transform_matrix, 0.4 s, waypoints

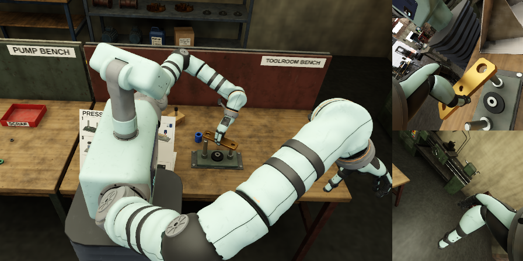R 508 -240 616, 0 0 -100, 100 0 0, 81, tips 13 -10 103, 18 89 104, 3 90 105. L 322 359 171, 1 1 -100, 48 88 1, 38, tips 13 -13 105, 18 -63 105, 4 -64 105. Base. Camera 176 -603 1083, 3 74 -67, 100 0 4
right matrix: -0.001 1.000 0.001 0.508 1.000 0.001 0.001 -0.240 0.001 0.001 -1.000 0.616; gripper: 0.081; thumb: 0.013 -0.010 0.103; index: 0.018 0.089 0.104; middle: 0.003 0.090 0.105
left matrix: -0.876 0.482 0.006 0.322 0.482 0.876 0.013 0.359 0.001 0.014 -1.000 0.171; gripper: 0.038; thumb: 0.013 -0.013 0.105; index: 0.018 -0.063 0.105; middle: 0.004 -0.064 0.105
base: 0.000 0.000 0.000

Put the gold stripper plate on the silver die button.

right matrix: 0.000 1.000 0.001 0.507 1.000 0.000 0.001 -0.240 0.001 0.001 -1.000 0.616
left matrix: -1.000 0.016 0.000 0.322 0.016 1.000 0.016 0.385 0.000 0.016 -1.000 0.161; gripper: 0.023; thumb: 0.016 -0.047 0.093; index: 0.017 -0.041 0.098; middle: 0.004 -0.052 0.102
